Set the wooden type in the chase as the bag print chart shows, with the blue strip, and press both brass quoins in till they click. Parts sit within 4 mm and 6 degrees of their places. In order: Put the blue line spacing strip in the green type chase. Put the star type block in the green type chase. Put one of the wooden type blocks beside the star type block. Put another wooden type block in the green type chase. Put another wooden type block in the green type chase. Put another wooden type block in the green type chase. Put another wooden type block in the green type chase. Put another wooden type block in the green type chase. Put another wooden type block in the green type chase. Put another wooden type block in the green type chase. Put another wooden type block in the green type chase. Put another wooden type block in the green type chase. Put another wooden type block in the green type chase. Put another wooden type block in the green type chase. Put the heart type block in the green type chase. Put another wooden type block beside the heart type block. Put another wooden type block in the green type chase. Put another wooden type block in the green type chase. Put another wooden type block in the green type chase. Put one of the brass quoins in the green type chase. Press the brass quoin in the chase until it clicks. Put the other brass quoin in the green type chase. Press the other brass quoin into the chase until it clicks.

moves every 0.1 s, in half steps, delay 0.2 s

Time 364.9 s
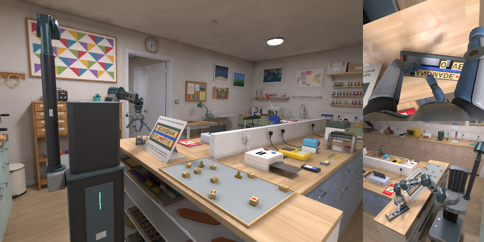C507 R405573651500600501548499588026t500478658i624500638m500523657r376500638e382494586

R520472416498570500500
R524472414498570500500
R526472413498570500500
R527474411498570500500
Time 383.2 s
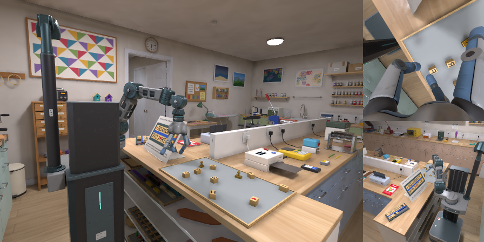C507 R500570488498600500582501443026t500478658i624500638m500523658r376500638e433491518

R596536469499512496500
R577528477499510496500
R554520485
R533512493500504498500
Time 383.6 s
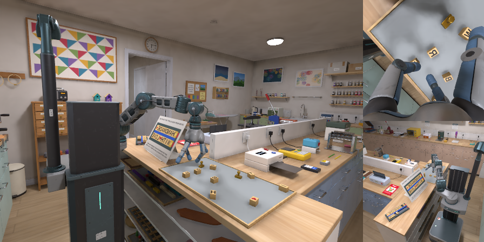C507 R521578480498600500576501435026t500478658i624500638m500523658r376500638e453505506

R516504499
hold
hold
hold
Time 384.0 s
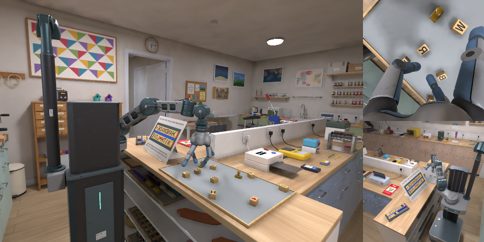C507 R527580479499600500574501433026t500478658i624500638m500523658r376500638e459512502

hold
B498500500
B490500500
B478500500
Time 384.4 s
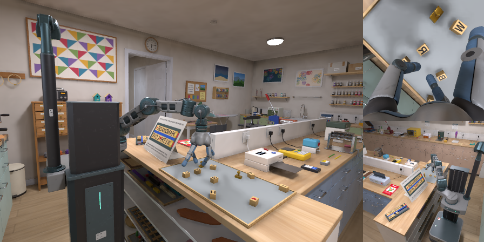C507 R527580479499600500574500433026t500478658i624500638m500523658r376500638e459511502

B467500499
B457500499
B449500500
B443500500
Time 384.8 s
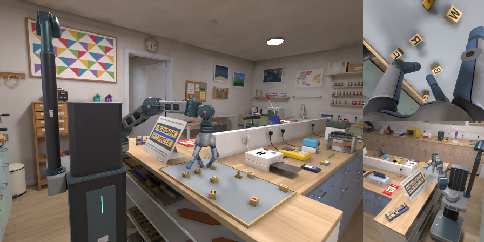C507 R534580470500600500574500433026t500478658i624500638m500523658r376500638e464511495

B438500500
B436500500
B435500500
B437500499
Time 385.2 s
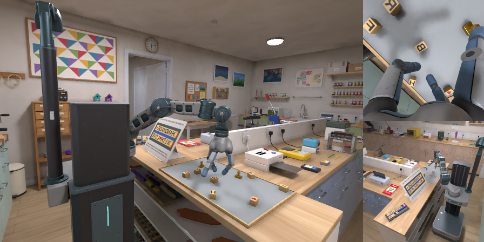C507 R550580449500600500574500433026t500478658i624500638m500523658r376500638e479511475

B442500499
B448500500
B455500500
B465500500
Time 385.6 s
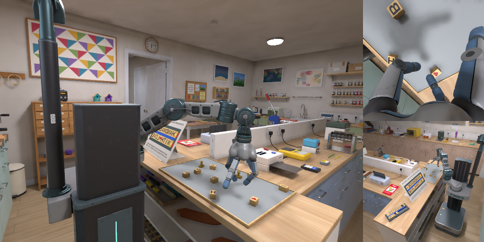C507 R566580427499600500574500432026t500478658i624500638m500523658r376500638e496511453

B476500500
B487500500
hold
hold
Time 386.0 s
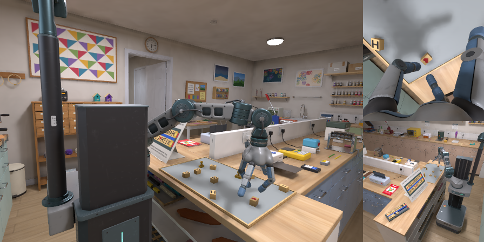C507 R574580416499600500574501433026t500478658i624500638m500523658r376500638e506511440

hold
hold
hold
hold
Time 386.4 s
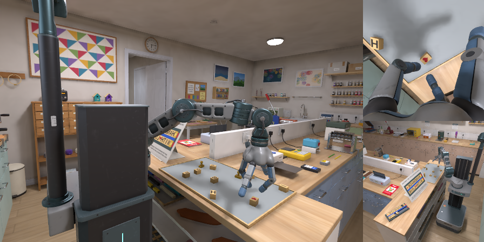C507 R574580416499600500574500433026t500478658i624500638m500523658r376500638e506511439

hold
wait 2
R501512506
R504526511500502500500
R507538517
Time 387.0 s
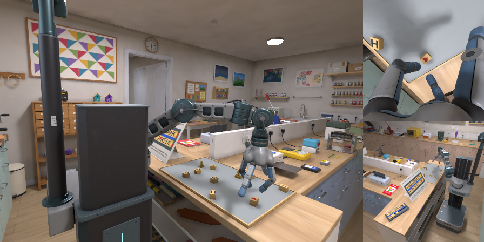C507 R574580416499600500574500433026t500478658i624500638m500523658r376500638e506511439

R507544515
R504544511500502498500
R501540506
R501530504
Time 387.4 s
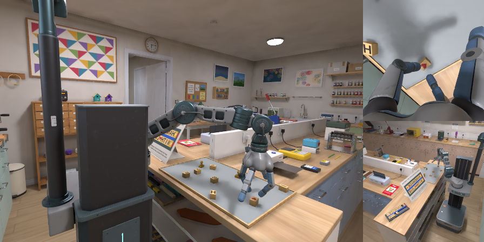C507 R575587419499600500573500432026t500478658i624500638m500523658r376500638e508514441

R500520500
hold
R500504500
hold
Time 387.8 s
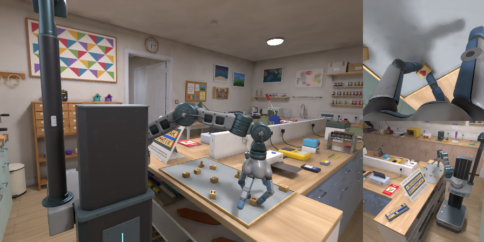C507 R576594420500600500573500431026t500478658i624500638m500523658r376500638e508516441

Rt500506500m500494500
hold
Rt500506500m500494500
Rt500503498i499500501m500496497r501500501
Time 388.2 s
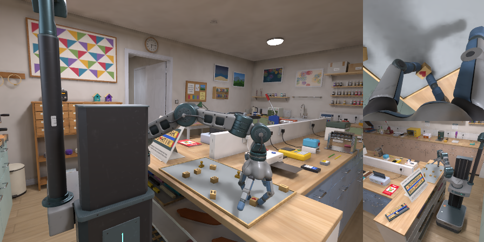C507 R576594420500600500573500431024t500479658i624500638m500522658r376500638e508516442

Ri496500503m500495496r503500503
Ri495500504m500495497r504500504
Ri495500504r504500504
Ri495500504
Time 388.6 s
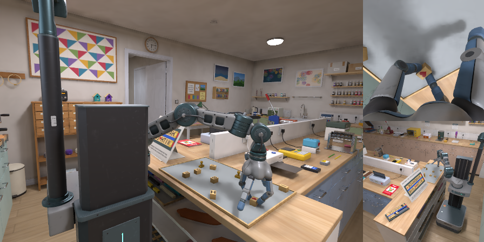C507 R576594420500600500573500431020t500481658i622500640m500520658r377500639e508516442

hold
Ri496500504r502500501
hold
R500496500
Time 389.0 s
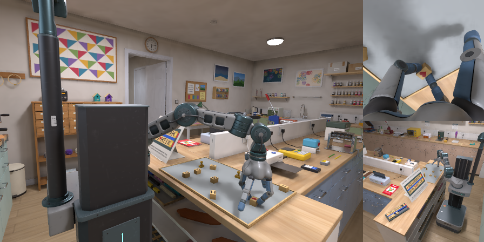C507 R576594420500600500573500431021t500481658i617500644m500520658r381500642e508516442

R500484500i501500499r504500503
R500468500i503500497
R498448500
R493434505500498502500
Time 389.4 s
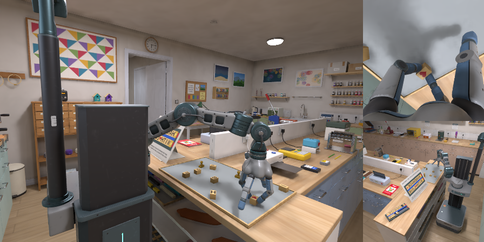C507 R576592420500600500573500431021t500481658i615500646m500520658r384500644e508515442

R478442521500492502500
R459458539500488500500
R437470562500482500500
R419472575500476502500
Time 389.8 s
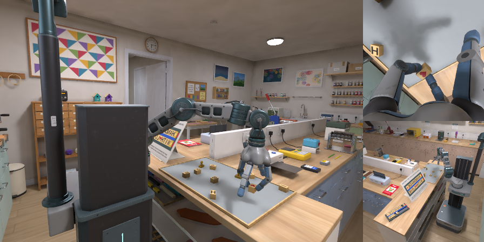C507 R573581422500600500575500434020t500481658i618500644m500520658r386500646e505510443

R409476583500472502500
R407478588500472502500
R407480588500472502500
R407482588500470502500
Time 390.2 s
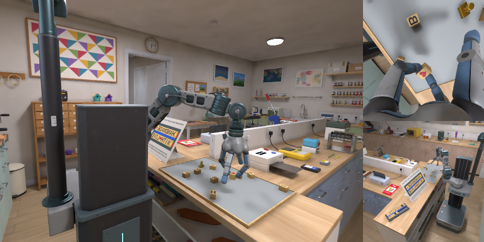C507 R556575438501600500586500448020t500481658i618500644m500520658r386500646e490497456

R407482588500470502500
R405482588498470502500
R408484590498470502500
R408486590500468502500
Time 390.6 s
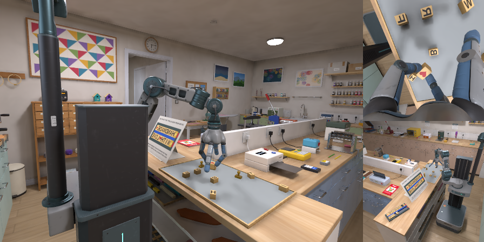C507 R537571457501600500595499468020t500481658i618500644m500520658r386500646e471487469

R408486590500468502500
R410486589500468502500
R410488589500468502500
R410490589500468502500
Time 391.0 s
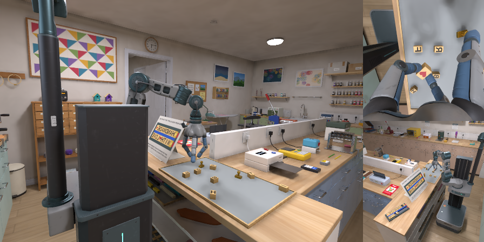C507 R517568476501600500600499490020t500481658i618500644m500520658r386500646e450482479

R412488589500468502500
R415490586500470502500
R427492576500476502500
R441494561500480502500
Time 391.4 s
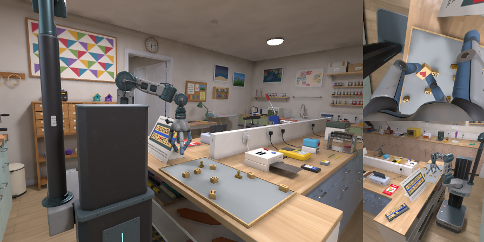C507 R499566495501600500599499514020t500481658i618500644m500520658r386500646e432481485

R462494542500486502500
R476496525500492502500
R490500512500496502500
hold
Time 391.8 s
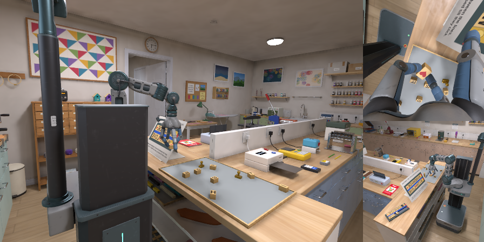C507 R488565506500600500597500526020t500481658i618500644m500520658r386500646e421480486

R500500500
hold
hold
B503500500
B511500500
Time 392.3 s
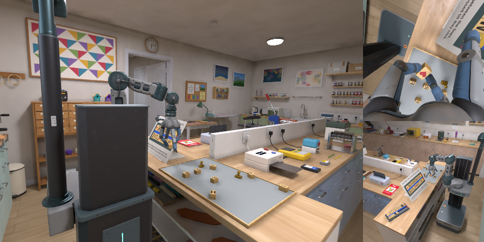C507 R487565507500600500596500527020t500481658i618500644m500520658r386500646e421480486

B523500500
B536500500
B546500501
B553500501
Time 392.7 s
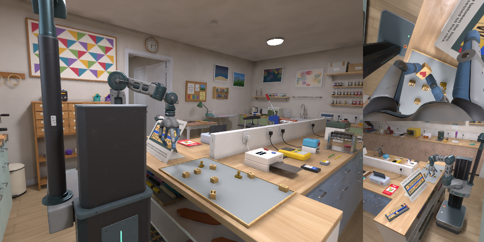C507 R484565511499600500596501527020t500481658i618500644m500520658r386500646e418480490

B559500501
B562500500
B563500500
B560500501
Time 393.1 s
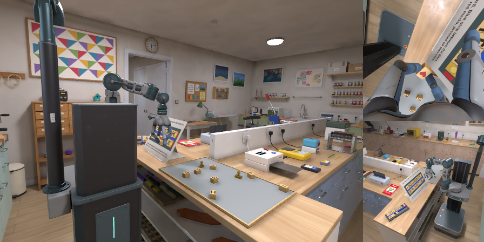C507 R470565530499600500596501527020t500481658i618500644m500520658r386500646e404480508

B555500501
B547500500
B538500500
B527500500
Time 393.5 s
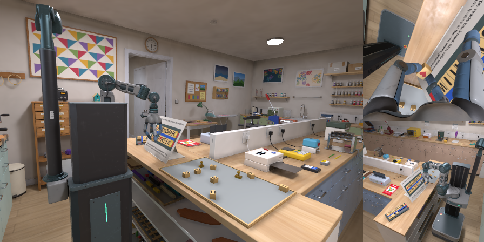C507 R454565551500600500596500528020t500481658i618500644m500520658r386500646e388480529

B514500500
hold
hold
hold
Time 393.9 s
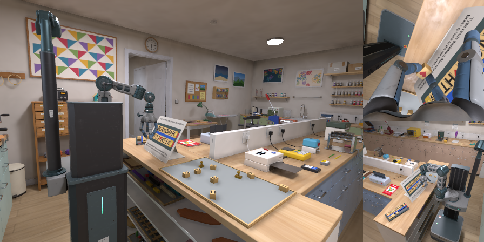C507 R446565561500600500596500528020t500481658i618500644m500520658r386500646e380480539

hold
hold
hold
R492500512500498500500
